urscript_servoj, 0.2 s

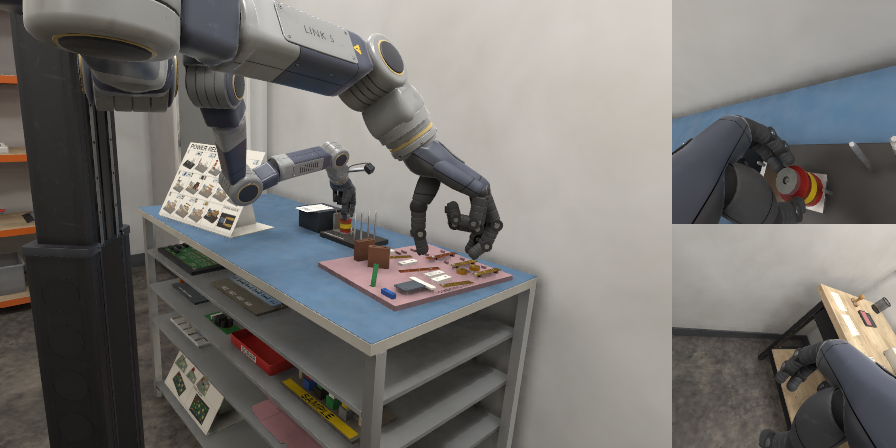R joints 65 97 -94 113 64 -60 58, 493 -241 257, 0 0 -100, 100 0 0, 49, tips 15 14 125, 24 79 126, 6 78 125, -10 40 66, -21 40 60. L joints 80 38 -46 72 3 -69 40, 386 661 81, 1 2 -100, -27 -96 -2, 34, tips 15 -22 124, 24 -71 126, 6 -72 125, -10 -41 64, -21 -39 59. Torso joints 701. Base. Camera 344 -817 428, 1 97 -25, 100 0 4
servoj([1.1311, 1.6992, -1.6457, 1.9689, 1.1150, -1.0479, 1.0059]) # right
rq_move(125) # right
set_thumb([0.015, 0.014, 0.125]) # right
set_index([0.024, 0.079, 0.126]) # right
set_middle([0.006, 0.078, 0.125]) # right
set_ring([-0.010, 0.040, 0.066]) # right
set_little([-0.021, 0.040, 0.060]) # right
servoj([1.4025, 0.6713, -0.8031, 1.2563, 0.0576, -1.2122, 0.7059]) # left
rq_move(165) # left
set_thumb([0.015, -0.022, 0.124]) # left
set_index([0.024, -0.071, 0.126]) # left
set_middle([0.006, -0.072, 0.125]) # left
set_ring([-0.010, -0.041, 0.064]) # left
set_little([-0.021, -0.039, 0.059]) # left
set_torso([0.701])
set_base([0.000, 0.000, 0.0000])

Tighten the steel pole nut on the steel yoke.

servoj([1.1331, 1.6997, -1.6448, 1.9718, 1.1149, -1.0482, 1.0070]) # right
rq_move(124) # right
set_thumb([0.015, 0.014, 0.124]) # right
set_little([-0.022, 0.040, 0.059]) # right
servoj([1.3961, 0.6725, -0.8013, 1.2533, 0.0439, -1.2249, 0.7258]) # left
rq_move(163) # left
set_thumb([0.016, -0.022, 0.124]) # left
set_middle([0.006, -0.071, 0.125]) # left
set_ring([-0.010, -0.040, 0.065]) # left
set_little([-0.021, -0.039, 0.060]) # left
set_base([0.000, 0.000, -0.0002])
